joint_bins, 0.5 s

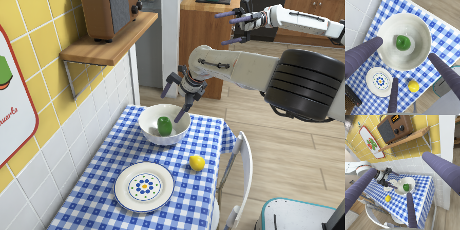R joints 137 107 52 128 -59 -23 133, 588 -331 409, 82 57 -7, 55 -73 40, 116. L joints 113 15 59 87 79 57 13, 716 -46 190, 40 -18 -90, -67 -73 -15, 116. Torso joints 705. Camera 550 727 772, 18 -76 -62, -97 -24 1

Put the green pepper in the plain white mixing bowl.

128 128 128 128 128 128 128 255 130 129 128 130 128 129 128 255 128
